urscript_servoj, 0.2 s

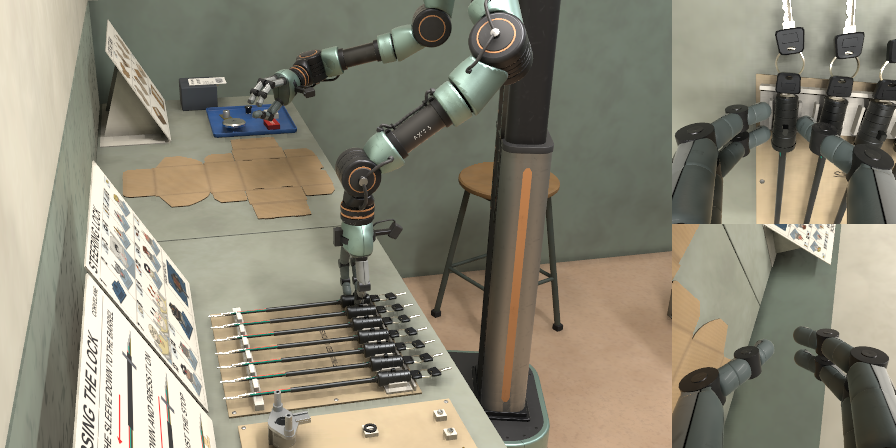R joints 0 0 75 85 -60 -108, 508 -39 199, 47 86 -21, -1 24 97, 17, tips 0 -17 146, 12 16 146, -12 16 147. L joints -24 46 73 53 -55 -86, 240 552 33, 0 0 -100, -31 95 0, 22, tips 0 20 145, 12 -19 146, -12 -19 146. Torso joints 931. Base. Camera 174 1969 804, 7 -91 -41, -100 -8 1
servoj([0.0009, 0.0077, 1.3020, 1.4914, -1.0399, -1.8900]) # right
rq_move(222) # right
set_thumb([0.000, -0.017, 0.146]) # right
set_index([0.012, 0.016, 0.146]) # right
set_middle([-0.012, 0.016, 0.147]) # right
servoj([-0.4243, 0.7969, 1.2818, 0.9258, -0.9573, -1.5052]) # left
rq_move(211) # left
set_thumb([0.000, 0.020, 0.145]) # left
set_index([0.012, -0.019, 0.146]) # left
set_middle([-0.012, -0.019, 0.146]) # left
set_torso([0.931])
set_base([0.000, 0.000, 0.0000])

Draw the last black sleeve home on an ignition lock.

set_thumb([0.000, -0.018, 0.146]) # right
servoj([-0.4255, 0.7985, 1.2828, 0.9271, -0.9573, -1.5049]) # left
rq_move(205) # left
set_thumb([0.000, 0.022, 0.145]) # left
set_index([0.012, -0.020, 0.146]) # left
set_middle([-0.012, -0.020, 0.147]) # left
set_base([0.000, 0.000, -0.0002])
